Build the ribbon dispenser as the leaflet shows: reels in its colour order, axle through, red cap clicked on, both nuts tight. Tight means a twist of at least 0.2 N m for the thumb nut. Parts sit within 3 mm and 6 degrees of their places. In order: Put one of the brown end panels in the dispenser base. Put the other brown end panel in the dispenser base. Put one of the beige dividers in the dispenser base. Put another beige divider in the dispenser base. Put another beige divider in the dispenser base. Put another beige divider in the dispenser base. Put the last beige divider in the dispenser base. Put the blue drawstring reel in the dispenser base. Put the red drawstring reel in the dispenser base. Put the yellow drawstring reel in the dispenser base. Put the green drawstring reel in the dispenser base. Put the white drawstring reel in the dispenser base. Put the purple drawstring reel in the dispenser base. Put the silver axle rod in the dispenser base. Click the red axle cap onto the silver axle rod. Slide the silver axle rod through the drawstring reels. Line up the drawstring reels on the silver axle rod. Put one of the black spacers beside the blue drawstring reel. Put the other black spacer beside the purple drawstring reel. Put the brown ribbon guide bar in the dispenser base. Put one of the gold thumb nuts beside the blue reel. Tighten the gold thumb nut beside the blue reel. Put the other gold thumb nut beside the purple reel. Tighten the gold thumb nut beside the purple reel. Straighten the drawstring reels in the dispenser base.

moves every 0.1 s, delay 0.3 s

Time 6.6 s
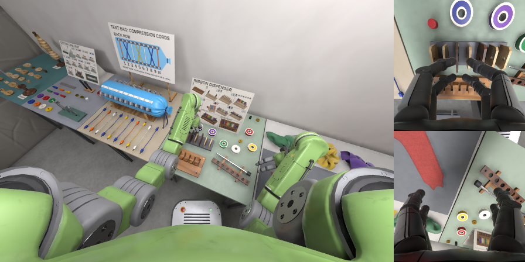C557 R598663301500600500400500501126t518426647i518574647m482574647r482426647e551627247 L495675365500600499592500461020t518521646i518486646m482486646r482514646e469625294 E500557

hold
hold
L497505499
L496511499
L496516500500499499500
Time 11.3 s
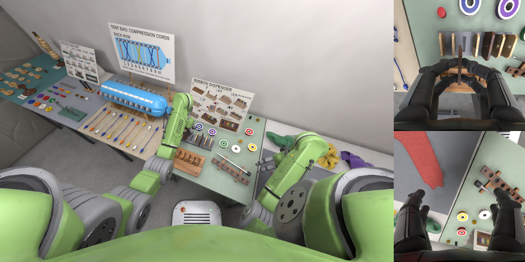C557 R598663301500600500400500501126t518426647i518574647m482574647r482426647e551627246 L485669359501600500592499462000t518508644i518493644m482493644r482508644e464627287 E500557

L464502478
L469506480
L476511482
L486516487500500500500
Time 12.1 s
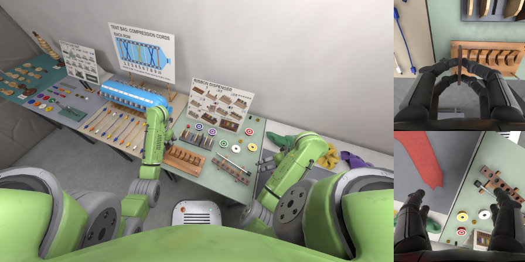C557 R599663302500600500400500501126t518426647i518574647m482574647r482426647e552627247 L460674342501600500592499461000t518508644i518493644m482493644r482508644e454634268 E500557

hold
hold
hold
L499503499
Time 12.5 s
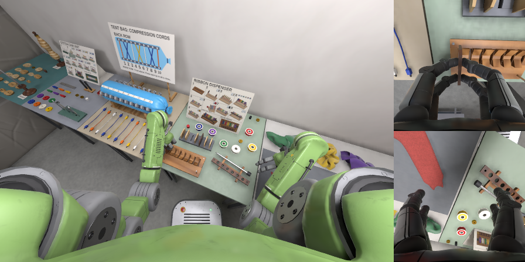C557 R599663302500600500400500501126t518426647i518574647m482574647r482426647e552627247 L459679341501600500592499461000t518508644i518493644m482493644r482508644e454635267 E500557

L499507499
L500510499500501501500
L500511498e500500497
L500509498
L499506499
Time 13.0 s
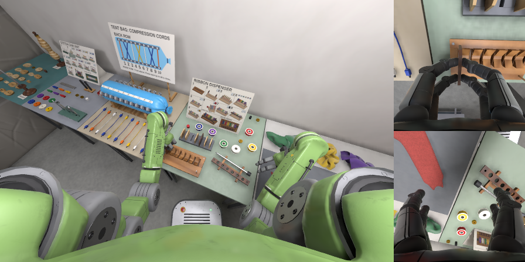C557 R599663302500600500400500501126t518426647i518574647m482574647r482426647e552627247 L459681342501600500592499461000t518508644i518493644m482493644r482508644e454636267 E500557

hold
hold
hold
L500501499
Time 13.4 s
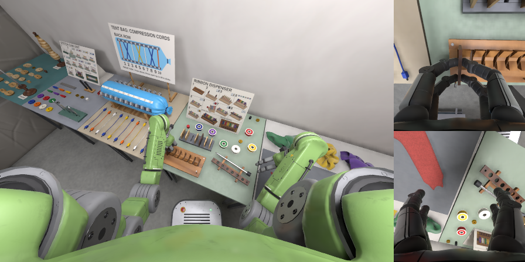C557 R599664302500600500400500501126t518426647i518574647m482574647r482426647e552628247 L459685341500600500592500460000t518508644i518493644m482493644r482508644e454636266 E500557

L500502499
L500503499
L500503499
L500503499
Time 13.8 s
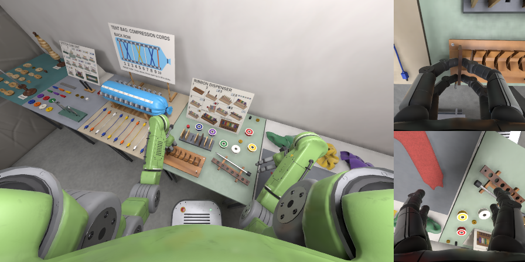C557 R599664302500600500400500501126t518426647i518574647m482574647r482426647e552628247 L459686341500600500592500460000t518508644i518493644m482493644r482508644e454637266 E500557

L500502499
L500503499
L500503499
L500503499
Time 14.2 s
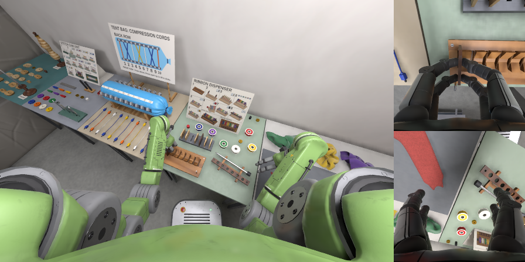C557 R598664302500600500400500501126t518426647i518574647m482574647r482426647e552628247 L459687341500600500592500460000t518508644i518493644m482493644r482508644e454637265 E500557

L499503499
hold
hold
hold
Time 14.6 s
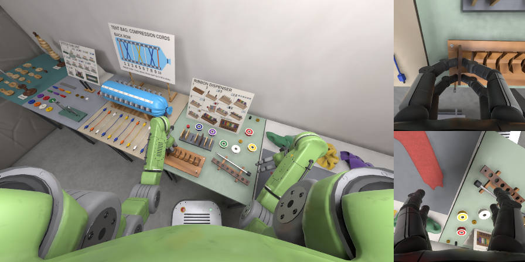C557 R599664302500600500400500501126t518426647i518574647m482574647r482426647e552628247 L459688341500600500592500460000t518508644i518493644m482493644r482508644e454637265 E500557

hold
L499502498
L499503498
hold
L500504498
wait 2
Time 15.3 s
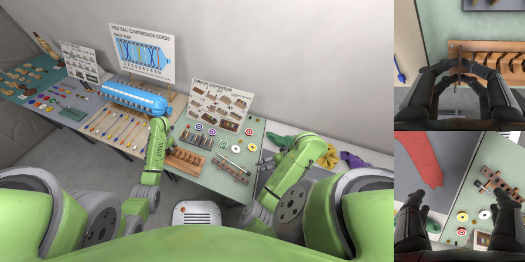C557 R598664302500600500400500501126t518426647i518574647m482574647r482426647e552628247 L459689342500600500592500460000t518508644i518493644m482493644r482508644e453638266 E500557

hold
L499502498
L499501498t500485492i500523487m500523487r500476486
Lt500495497i500509496m500508496r500491496
L499500498t500501500i500499500m500499500r500501500
Lt500501500
Lt500501500i500499500m500499500r500501500
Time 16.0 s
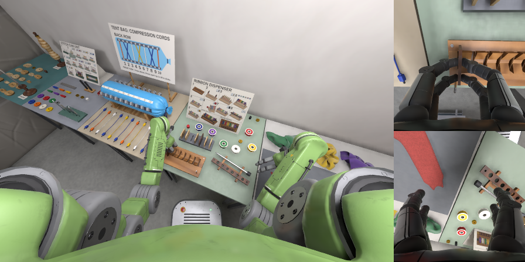C557 R598664302500600500400500501126t518426647i518574647m482574647r482426647e552628247 L459688341500600500592500460000t518509644i518493644m482492644r482508644e453637265 E500557

Lt500502500i500498500m500498500r500501500
Lt500503500i500497500m500497500r500503500
hold
Li500496500m500497500r500503500
Lt500503501i500495501m500496501r500504501
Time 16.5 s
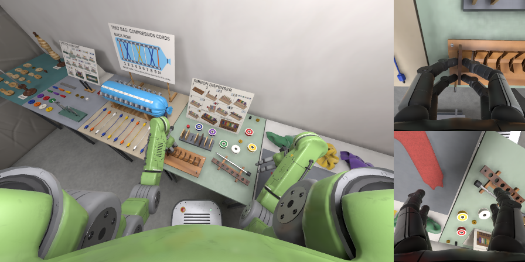C557 R598664302500600500400500501126t518426647i518574647m482574647r482426647e552628247 L459689341500600500592500460006t518512644i518490644m482490644r482511644e454637265 E500557

Lt500504502i500495502m500495502r500505502
Lt500504502i500496502m500495502
Lt500503501i500497501r500503501
Lt500502501i500498501
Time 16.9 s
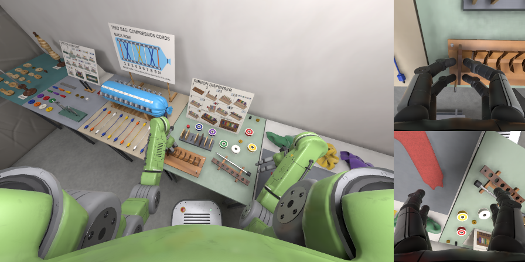C557 R599664302500600500400500501126t518426647i518574647m482574647r482426647e552628247 L459689341500600500592500460015t518516645i518485645m482485645r482515645e454637265 E500557

hold
L500499499
L500493500
L500486500
L503481500
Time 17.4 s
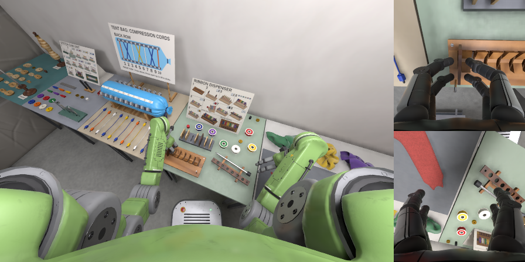C557 R599664302500600500400500501126t518426647i518574647m482574647r482426647e552628247 L459689341500600500592500460022t518519647i518481647m482482646r482518646e454637265 E500557

L508480502
L520485506
L530491509
L536494512500499500500
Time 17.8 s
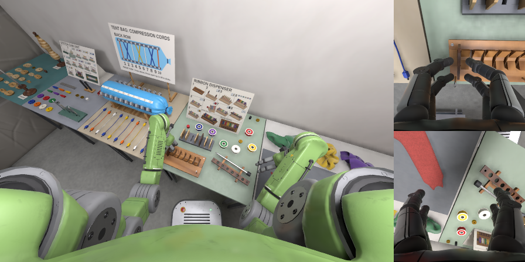C557 R599664302500600500400500501126t518426647i518574647m482574647r482426647e552628247 L460681342500600500592500460022t518519647i518481647m482482646r482518646e454635267 E500557

L538496513
L540496514
L541497514500500499500
Re500501500 L541497514e517489520
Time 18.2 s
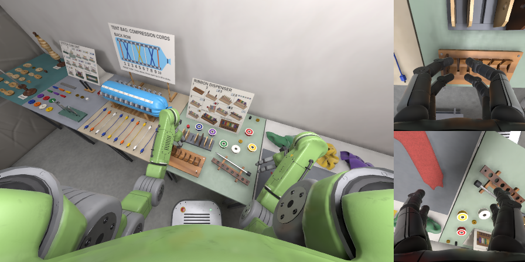C557 R599664302500600500400500501126t518426647i518574647m482574647r482426647e552628247 L473679346499600500592501461022t518519647i518481647m482482646r482518646e457634272 E500557

L541498513
L540498513501499499500
L537499513
L533501512
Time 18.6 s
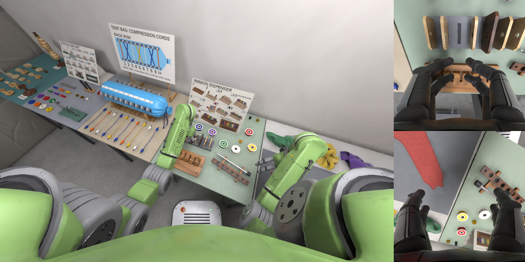C557 R598664302500600500400500501126t518426647i518574647m482574647r482426647e552628247 L493678353499600499592500461022t518519647i518481647m482482646r482518646e466629283 E500557

L526505509
L516511505
L506515502
L501517500
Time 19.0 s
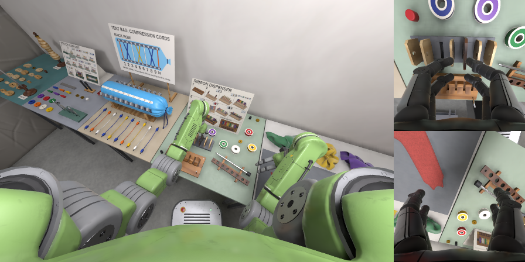C557 R598664302500600500400500501126t518426647i518574647m482574647r482426647e551628246 L508679358499600499592500461022t518519647i518481647m482482646r482518646e474625290 E500557

L499516499
L498513499
L498508499
L499504499
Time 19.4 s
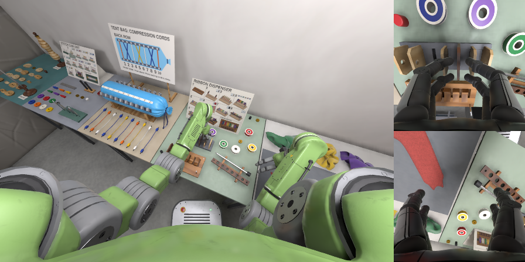C557 R598664301500600500400500501126t518426647i518574647m482574647r482426647e551628247 L510685359500600499592500461022t518519647i518481647m482482646r482518646e475626291 E500557

hold
hold
hold
L497499499500499500500t500498500i500501500m500501500r500499500
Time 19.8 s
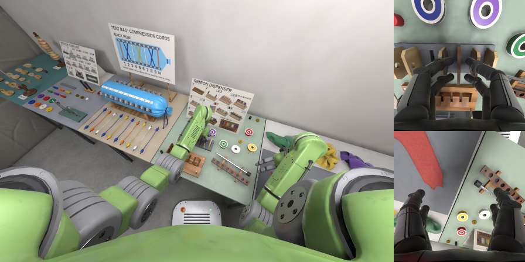C557 R598664302500600500400500501126t518426647i518574647m482574647r482426647e551628247 L510689359500600500592500461022t518519647i518481647m482482646r482518646e474627290 E500557

L496500499500498500500t500493498i500509497m500508498r500492498
Lt500498500i500502500m500501501r500499501
Lt500495500i500504500m500504500r500497500
Lt500499501i500500501m500500501
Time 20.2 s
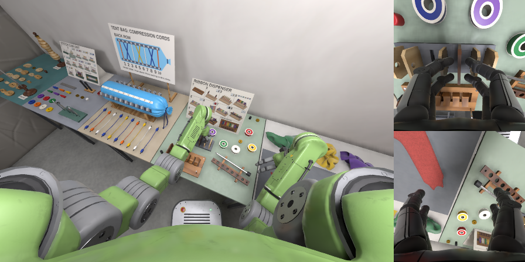C557 R598664302500600500400500501126t518426647i518574647m482574647r482426647e551628247 L509689359500600500593500463018t518517646i518483646m482483646r482517646e474627290 E500557

Lt500489496i500515494m500516494r500485494
Lt500499500i500501500m500501500r500499500
Lt500497499i500504499m500504499r500497499
Lt500489495i500515493m500515493r500485493
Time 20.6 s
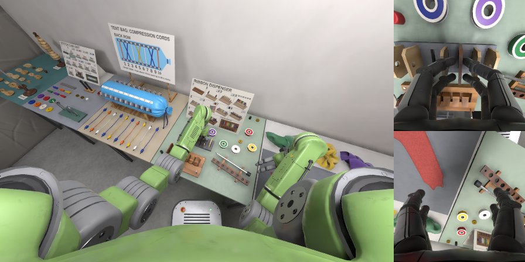C557 R598664302500600500400500501126t518426647i518574647m482574647r482426647e551628247 L509689359500600500593500463008t518511646i518488645m482488646r482512645e474627290 E500557

Lt500478488i500529482m500529482r500471483
Lt500476486i500532479m500532479r500468480
hold
Lr500470481
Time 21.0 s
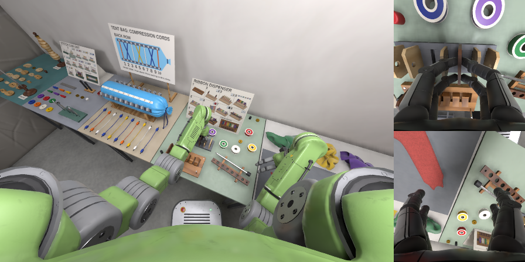C557 R598664302500600500400500501126t518426647i518574647m482574647r482426647e551628247 L509689359500600500593500463001t518509645i518492644m482492645r482509644e474627290 E500557

Lt500478487
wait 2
L499496499
L499494499
L499491499
L498489499
L498483498
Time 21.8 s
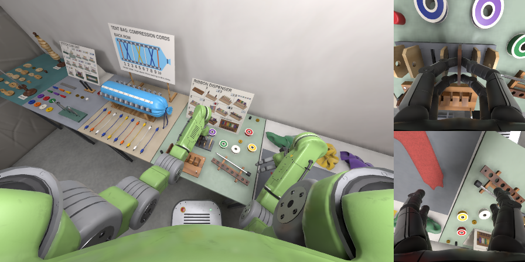C557 R598664302500600500400500501126t518426647i518574647m482574647r482426647e551628247 L509688359500600500593500463000t518508645i518492644m482492644r482508644e474627290 E500557

L498479496
L498474494
L498471491
L498476484
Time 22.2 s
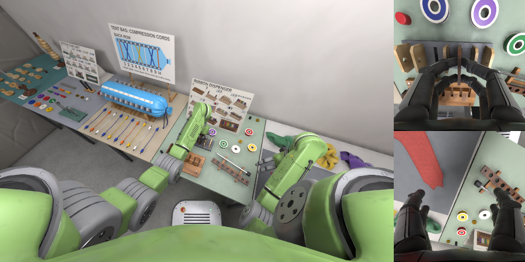C557 R598664301500600500400500501126t518426647i518574647m482574647r482426647e551628246 L509682359500600500593500463000t518508645i518492644m482492644r482508644e474626290 E500557

L498484476
L497492467499501500500
L497497461
L497500457499501501500
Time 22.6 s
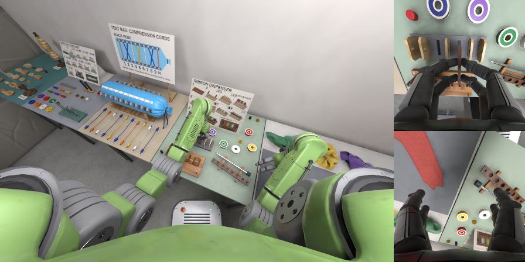C557 R598664301500600500400500501126t518426647i518574647m482574647r482426647e551628246 L508671352500600501593500463000t518508645i518492644m482492644r482508644e473626285 E500557

L497501457
L497504458499501500500
L496506462
L496510471
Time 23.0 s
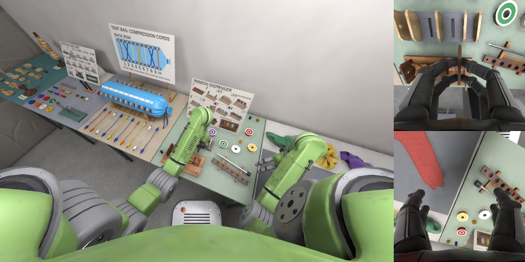C557 R598664302500600500400500501126t518426647i518574647m482574647r482426647e552628247 L507671335500600500592500462000t518508645i518492644m482492644r482508644e468630272 E500557

L497514481
L498517489
L498518494
L498514496
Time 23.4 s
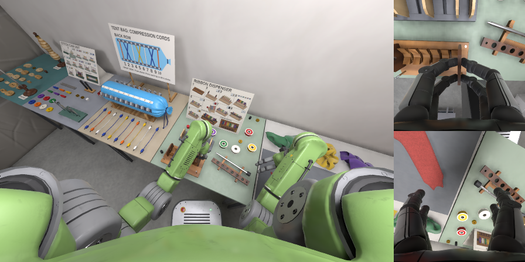C557 R598664302500600500400500501126t518426647i518574647m482574647r482426647e552628247 L506675323500600500592500461000t518508645i518492644m482492644r482508644e463634263 E500557

L498509497
L499504498
hold
hold
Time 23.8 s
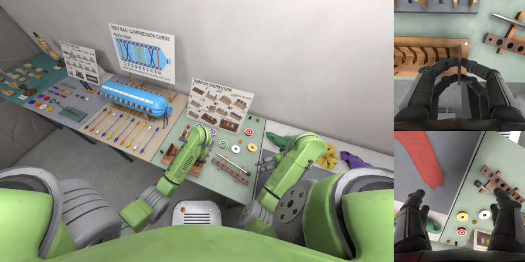C557 R598664302500600500400500501126t518426647i518574647m482574647r482426647e552628247 L505681321500600499592500461000t518508645i518492644m482492644r482508644e462636260 E500557

L499502499500501500500
L499506499
L499507498500501500500
L499507498501501500500
L499506498
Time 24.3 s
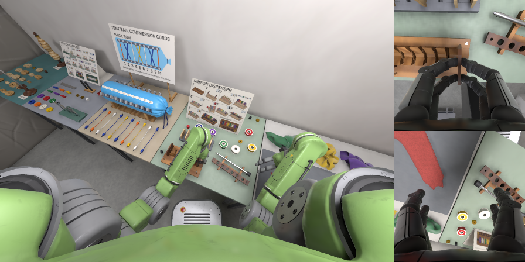C557 R598664302500600500400500501126t518426647i518574647m482574647r482426647e552628247 L505682321500600499592500461000t518508645i518492644m482492644r482508644e462636260 E500557

L499505499
L499504499
L499504499
L500504499
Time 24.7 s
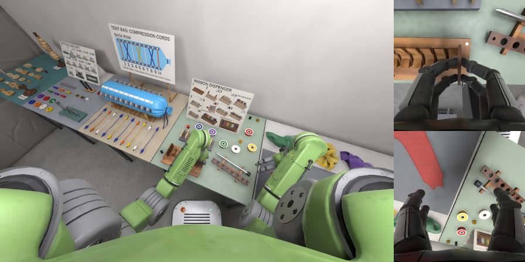C557 R598664302500600500400500501126t518426647i518574647m482574647r482426647e552628247 L505685321500600500592500460000t518508645i518492644m482492644r482508644e461637259 E500557

L500503499
L499502499
hold
hold
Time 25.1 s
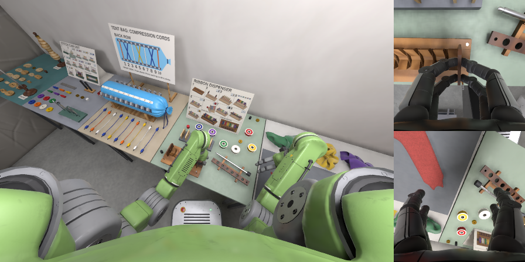C557 R598664302500600500400500501126t518426647i518574647m482574647r482426647e552628247 L505687321500600500592500460000t518508645i518492644m482492644r482508644e461638259 E500557

hold
L500500499
L500502499
L499503499
L499503499
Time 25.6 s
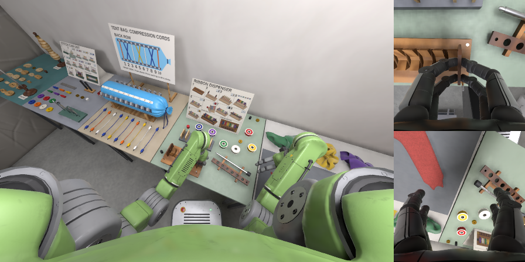C557 R598664302500600500400500501126t518426647i518574647m482574647r482426647e552628247 L505688321500600500592500460000t518508645i518492644m482492644r482508644e461638259 E500557

L499502499
L499502499
hold
L499501499
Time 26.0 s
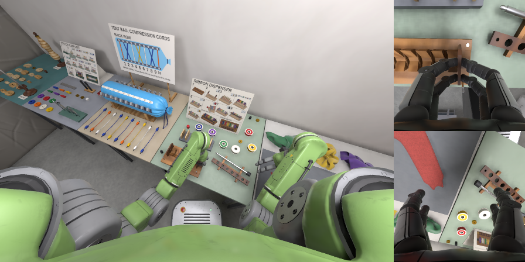C557 R598664302500600500400500501126t518426647i518574647m482574647r482426647e552628247 L505689321500600500592500460000t518508645i518492644m482492644r482508644e461638259 E500557

hold
hold
L499502499
hold
L499503499
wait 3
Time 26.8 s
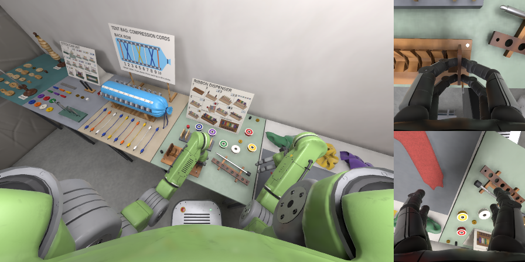C557 R598664302500600500400500501126t518426647i518574647m482574647r482426647e552628247 L505689321500600500592500460000t518507645i518492644m482492644r482508644e461638259 E500557

L499501499t500483490i500524486m500524486r500477487
Lt500494497i500509496m500509496r500492496
Lt500501500i500499500m500499500r500501500
Lt500501500
Lt500501500i500498500m500499500r500501500
Lt500502500i500498500m500498500r500501500
Lt500503500i500497500m500497500r500503500
Lt500503500m500497500r500503500
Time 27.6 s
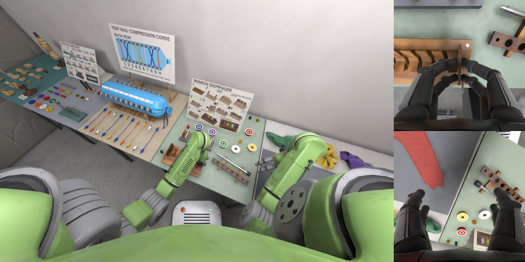C557 R598664302500600500400500501126t518426647i518574647m482574647r482426647e552628247 L505689321500600500592500460004t518509645i518490644m482490644r482510644e461638259 E500557

Lt500503500
Lt500504501i500497501m500496501r500503501
Lt500504501i500496502m500496502r500504502
Li500496502m500496502
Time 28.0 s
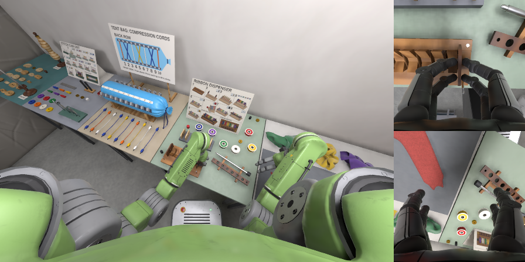C557 R598664302500600500400500501126t518426647i518574647m482574647r482426647e552628247 L505690321500600500592500460010t518513645i518487644m482487644r482513644e461638259 E500557

Lt500502501r500503501
Lr500502501
Li500499500m500499500
L499498499
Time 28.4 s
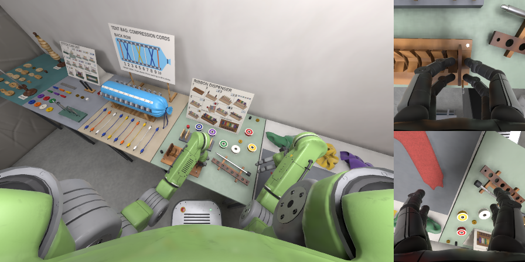C557 R598664302500600500400500501126t518426647i518574647m482574647r482426647e552628247 L505690321500600500592500460018t518517646i518484646m482483646r482516646e461638259 E500557

L499494499
L499489500
L501483500
L502480502
L506482509
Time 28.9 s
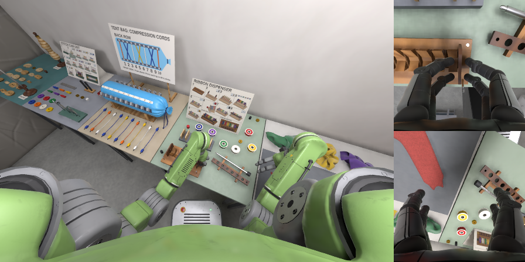C557 R598664302500600500400500501126t518426647i518574647m482574647r482426647e552628247 L505688321500600500591500460020t518518647i518482646m482482646r482518647e461638259 E500557

L511487518499499500500t500499500m500501500r500499500
L516493526i500501500
L520496532500499500500i500500501m500501500
L521499534t500496499i500505498m500505498r500494498
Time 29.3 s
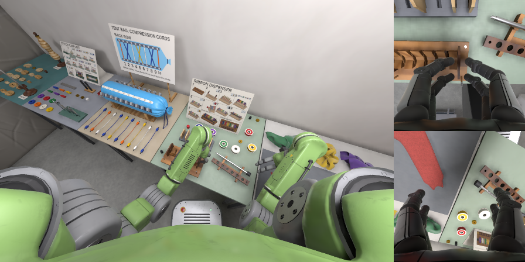C557 R599664302500600500400500501126t518426647i518574647m482574647r482426647e552628247 L508680325500600500592500460019t518518647i518482646m482482646r482518647e465635264 E500557

L521500534t500499500i500502500m500501500r500499500
L521500534t500497499i500505499m500504499r500495499
L520501532501499499500t500501501i500499501m500499501r500501501
L516503526
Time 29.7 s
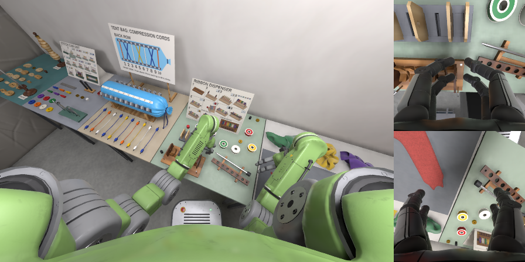C557 R598664302500600500400500501126t518426647i518574647m482574647r482426647e551628247 L517680339499600499592500461014t518515646i518485646m482486645r482514646e474630278 E500557

L511506520
L506511511
L501514505r500501500
L499515501
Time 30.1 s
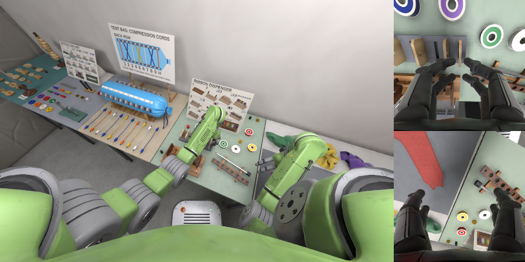C557 R598664302500600500400500501126t518426647i518574647m482574647r482426647e551628246 L524681350499600498592500462015t518516647i518485646m482485646r482515647e480625287 E500557

L499514499
L500511499
L500507499
hold
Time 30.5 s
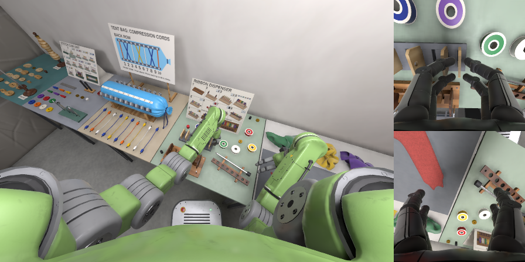C557 R598664302500600500400500501126t518426647i518574647m482574647r482426647e551628247 L525688353500600499592500462016t518516647i518485647m482485646r482516647e482624290 E500557

hold
hold
L498500499t500497499i500503500m500502500r500497500
L498499499500499500500t500496499i500504499m500504499r500496499
L498499499t500493498i500509497m500509497r500490497
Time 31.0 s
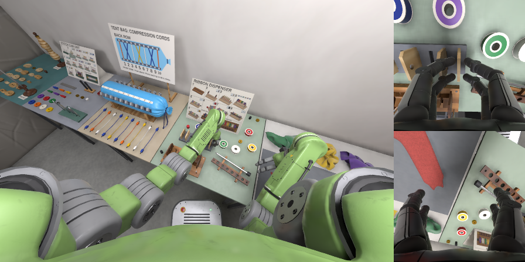C557 R598664302500600500400500501126t518426647i518574647m482574647r482426647e551628247 L525690353500600500592500462016t518516647i518485647m482485646r482516647e482625290 E500557

Lt500489496i500514494m500514494r500485494
Lt500489496i500514494m500514494r500485494
hold
Lm500512495
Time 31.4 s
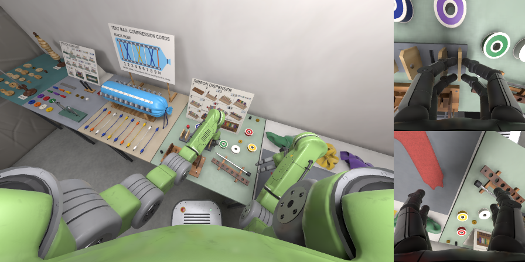C557 R598664302500600500400500501126t518426647i518574647m482574647r482426647e551628247 L525690353500600499593500462003t518510645i518491645m482491645r482509645e481625289 E500557

Li500512495
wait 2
L499497499
L499494499
L499491499
L499488498
